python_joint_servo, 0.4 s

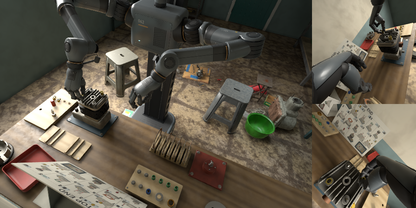R joints 95 71 -99 118 75 -55 61, 569 -139 199, -21 -5 -98, 95 21 -21, 3, tips 18 37 122, 24 57 124, 6 56 124, -13 40 62. L joints 76 90 -76 138 72 -47 40, 504 144 244, 0 0 -100, -83 56 0, 47, tips 17 -15 124, 26 -78 125, 6 -78 125, -13 -40 66. Torso joints 685. Base. Camera 1014 400 832, -65 -24 -72, -43 90 9
right.servo_j([1.662, 1.237, -1.725, 2.063, 1.314, -0.960, 1.064])
right.gripper.move(0.003)
right.move_thumb(0.018, 0.037, 0.122)
right.move_index(0.024, 0.057, 0.124)
right.move_middle(0.006, 0.056, 0.124)
right.move_ring(-0.013, 0.040, 0.062)
left.servo_j([1.322, 1.579, -1.327, 2.404, 1.253, -0.818, 0.703])
left.gripper.move(0.047)
left.move_thumb(0.017, -0.015, 0.124)
left.move_index(0.026, -0.078, 0.125)
left.move_middle(0.006, -0.078, 0.125)
left.move_ring(-0.013, -0.040, 0.066)
torso.move(0.685)
base.move(0.000, 0.000, 0.000)

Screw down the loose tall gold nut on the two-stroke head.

right.servo_j([1.712, 1.086, -1.737, 2.013, 1.324, -1.359, 2.019])
right.gripper.move(0.000)
right.move_thumb(0.022, 0.068, 0.106)
right.move_index(0.023, 0.040, 0.117)
right.move_middle(0.006, 0.041, 0.115)
right.move_ring(-0.013, 0.041, 0.059)
left.servo_j([1.322, 1.575, -1.328, 2.401, 1.253, -0.819, 0.702])
left.move_thumb(0.016, -0.015, 0.124)
left.move_index(0.026, -0.079, 0.125)
left.move_middle(0.006, -0.079, 0.125)
